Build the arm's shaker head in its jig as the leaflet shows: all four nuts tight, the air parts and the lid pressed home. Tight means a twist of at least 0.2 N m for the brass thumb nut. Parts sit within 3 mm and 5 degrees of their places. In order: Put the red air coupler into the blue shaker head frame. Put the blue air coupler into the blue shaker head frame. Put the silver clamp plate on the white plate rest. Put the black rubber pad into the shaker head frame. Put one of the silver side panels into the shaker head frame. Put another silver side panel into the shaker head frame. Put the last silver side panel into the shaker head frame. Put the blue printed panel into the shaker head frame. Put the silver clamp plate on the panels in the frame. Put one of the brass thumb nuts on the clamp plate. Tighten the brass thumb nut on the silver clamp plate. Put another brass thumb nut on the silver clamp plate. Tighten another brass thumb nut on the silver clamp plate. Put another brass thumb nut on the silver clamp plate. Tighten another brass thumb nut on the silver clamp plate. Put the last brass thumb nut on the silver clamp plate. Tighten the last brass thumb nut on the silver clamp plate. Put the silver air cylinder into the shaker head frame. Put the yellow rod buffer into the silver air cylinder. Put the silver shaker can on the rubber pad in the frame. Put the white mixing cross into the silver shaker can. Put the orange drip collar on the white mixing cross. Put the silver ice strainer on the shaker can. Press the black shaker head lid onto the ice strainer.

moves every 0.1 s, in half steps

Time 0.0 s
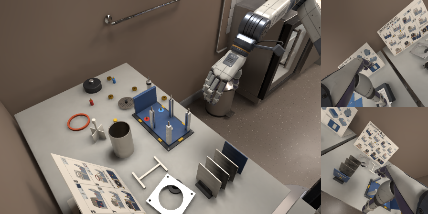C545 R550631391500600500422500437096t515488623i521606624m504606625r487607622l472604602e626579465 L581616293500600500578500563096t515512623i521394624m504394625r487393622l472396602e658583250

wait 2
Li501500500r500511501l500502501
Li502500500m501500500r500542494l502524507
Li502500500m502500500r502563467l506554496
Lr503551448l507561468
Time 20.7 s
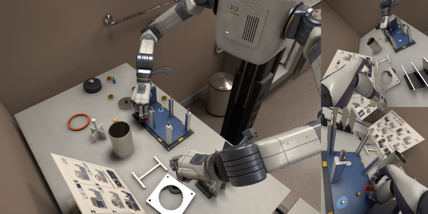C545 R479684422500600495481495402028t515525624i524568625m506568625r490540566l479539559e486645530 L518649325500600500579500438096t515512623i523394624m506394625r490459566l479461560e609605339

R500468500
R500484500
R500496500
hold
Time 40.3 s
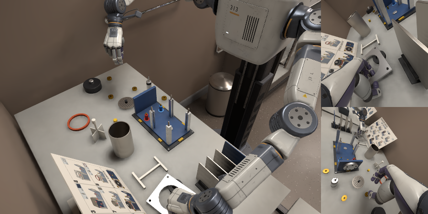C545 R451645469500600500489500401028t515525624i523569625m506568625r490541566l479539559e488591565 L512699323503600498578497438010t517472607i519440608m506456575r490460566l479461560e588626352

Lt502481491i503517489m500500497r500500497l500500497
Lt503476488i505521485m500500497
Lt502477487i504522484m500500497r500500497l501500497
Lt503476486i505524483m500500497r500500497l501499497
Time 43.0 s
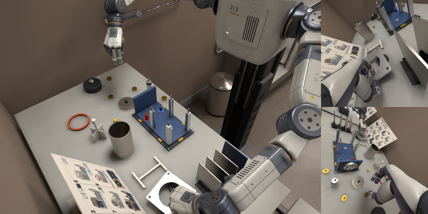C545 R451645469500600500489500401028t515525624i523569625m506568625r490541566l479539559e488591565 L512693323495600504578507438005t517468607i519439610m506456563r490459557l479462554e593626350

L500494500
hold
hold
hold
L487496518498500502500
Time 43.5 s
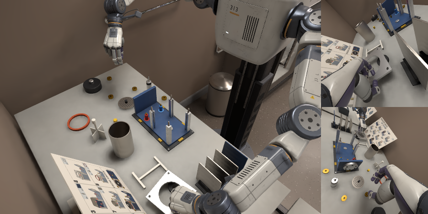C545 R451645469500600500489500401028t515525624i523569625m506568625r490541566l479539559e488591565 L512693323495600504578507438005t517468607i519439610m506456563r490459557l479462554e593626350

L474494535498498502500e511500496
L462492551496498503500e509500494
L457492558496498503500e504500497
L452494565496498503500
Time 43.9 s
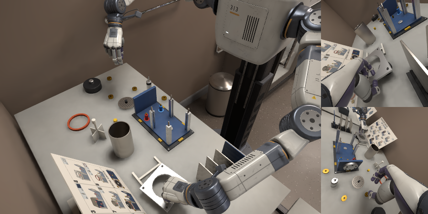C545 R451645469500600500489500401028t515525624i523569625m506568625r490541566l479539559e488591565 L505692331493600502578506438005t517468607i519439610m506456563r490459557l479462554e595626349

L452498563496498503500
L454502563496500503500
L456506560496500503500
L462508553496498503500
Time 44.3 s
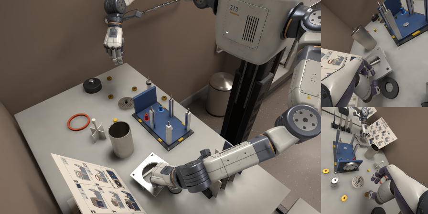C545 R451645469500600500489500401028t515525624i523569625m506568625r490541566l479539559e488591565 L496692344492600499579505439005t517467606i519439610m506456563r490459557l479462554e591627351

L472512539496498503500
L484518523
L493522509
L500518500500500502500
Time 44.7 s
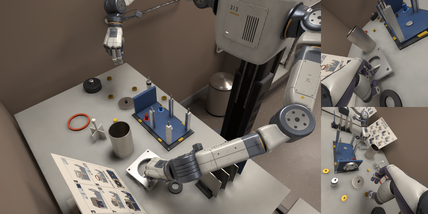C545 R451645469500600500489500401028t515525624i523569625m506568625r490541566l479539559e488591565 L492696349492600497579505439005t516467606i519439610m506456563r490459557l479462554e589629354

L500512500
hold
hold
hold
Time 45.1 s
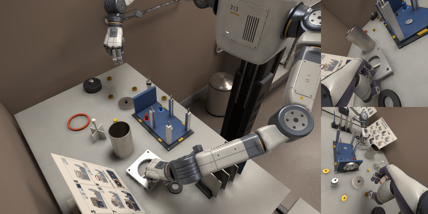C545 R451645469500600500489500401028t515525624i523569625m506568625r490541566l479539559e488591565 L492697349491600497579506439005t516467607i519439610m506456563r490459557l479462554e589630354

L500506500t503482490i503521486l500500501
Lt501494497i501508496l500500501
L500504500t500501500i500499500l501500500
Lt500504500i500497500l501500500
Lt500506500i500495500
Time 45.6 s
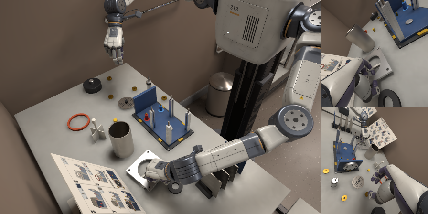C545 R451645469500600500489500401028t515525624i523569625m506568625r490541566l479539559e488591565 L491698349491600497579506439007t516469606i519437610m506456563r490459557l479462554e589630354

Lt499512500i498487498m500501505r500502502l500500503
Lt500508500i498491498m500500506r500501506
Lt500504500i498495498m500500506
Lt501499500i499501499m500500506r500500504
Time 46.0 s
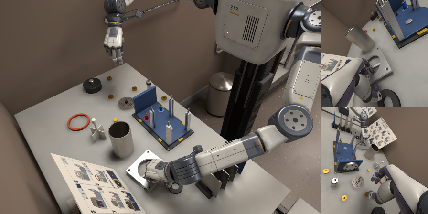C545 R451645469500600500489500401028t515525624i523569625m506568625r490541566l479539559e488591565 L492698349491600497579506439022t516479606i517427608m506457568r490460562l479462557e589630354

Lm500500505r500500502l500500501
Lm500500504r500500502
Lr500500502l500499501
hold
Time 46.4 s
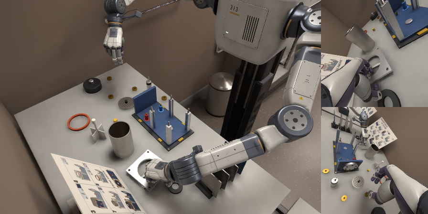C545 R451645469500600500489500401028t515525624i523569625m506568625r490541566l479539559e488591565 L492698349491600497579506439020t517478606i517428608m506457574r490460564l479462558e589630354

L502492500r500500502l500499501
L502482500e506486489
L500476500l500500501
L498478500
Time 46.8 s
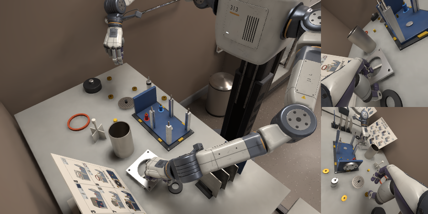C545 R451645469500600500489500401028t515525624i523569625m506568625r490541566l479539559e488591565 L492695349491600497579506439020t517477606i517428608m506457574r490460566l478461559e589628353

L500488500
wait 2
L500500500
hold
L500494500
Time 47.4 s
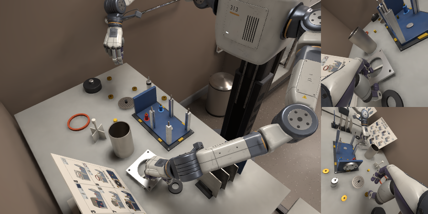C545 R451645469500600500489500401028t515525624i523569625m506568625r490541566l479539559e488591565 L492693349491600497579506439020t517477606i517428608m506457574r490460566l478461559e590628352

L500484500
L500476500
L500476500
L500482500
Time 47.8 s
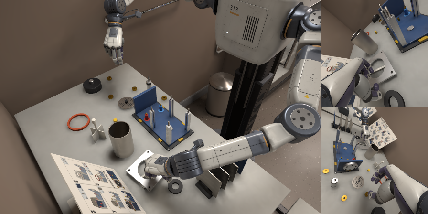C545 R451645469500600500489500401028t515525624i523569625m506568625r490541566l479539559e488591565 L492690349491600497579506439020t517477606i517428608m506457574r490460566l478461559e591626351

L500490500
hold
L500500500
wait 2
Lt501502504i500497506m500500505
Lt501511513i501486515m499495523
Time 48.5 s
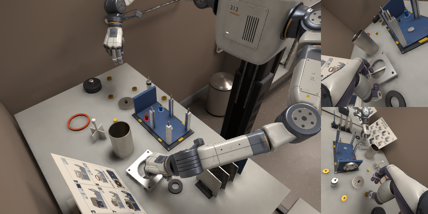C545 R451645469500600500489500401028t515525624i523569625m506568625r490541566l479539559e488591565 L492688349491600497579506439021t517478607i516428609m506457575r490460566l478461559e591626351

Lt502523517i503474516m499471544
Lt498530512i506475510m500448544
Lt499523504i506482502m501445526
Lt497511499m501466506
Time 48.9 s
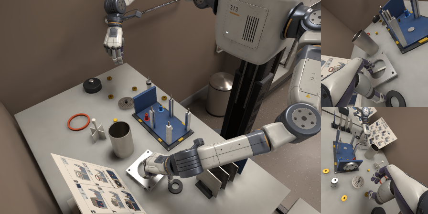C545 R451645469500600500489500401028t515525624i523569625m506568625r490541566l479539559e488591565 L492688349491600497579506439089t517508624i522398625m505410626r490460566l478461559e591626351

Lt499505499i502497499m501483500
hold
hold
hold
